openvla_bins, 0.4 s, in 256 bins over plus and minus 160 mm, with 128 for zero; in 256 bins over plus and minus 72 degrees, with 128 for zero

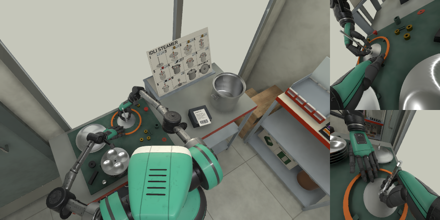R -257 54 1407, 5 80 60, -99 10 -6, 15, tips 15 34 124, 23 62 125, 6 66 125, -10 40 66, -21 39 59. L -323 201 1348, -3 59 81, -49 69 -53, 28, tips 56 -104 74, 27 -141 100, 4 -153 102, -17 -145 98, -40 -121 87. Base. Camera 1252, 0 -54 -84

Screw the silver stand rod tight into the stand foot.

129 129 129 128 142 149 0 128 134 126 128 125 128 128 125 127 128 128 124 129 129 125 128 128 128 128 128 128 71 128 128 128 128 128 128 128 128 128 128 128 128 127 128 128 128 128 128
